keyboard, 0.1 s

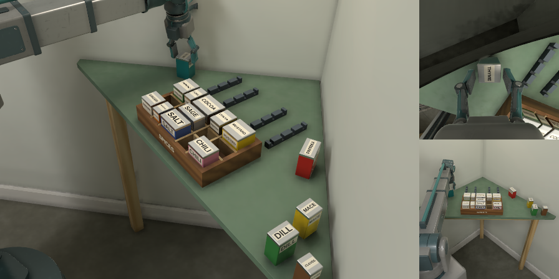R -75 636 1102, 8 98 16, 89 1 -46, 57. Camera 711, 0 66 75, 100 0 0

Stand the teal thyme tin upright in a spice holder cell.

-
